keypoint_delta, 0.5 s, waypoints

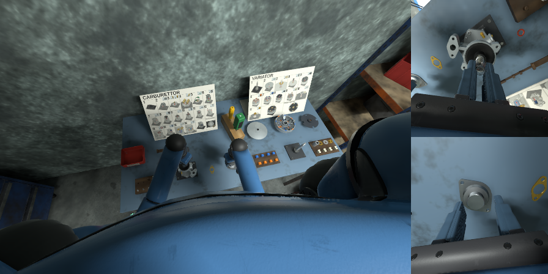R 149 876 288, 0 100 0, -95 0 -31, 47. L -112 772 256, 0 100 0, -84 0 54, 15. Base. Camera 930, 0 89 46, 100 0 0

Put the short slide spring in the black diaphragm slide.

R500500500 L500512499505499497495499504 B500500500
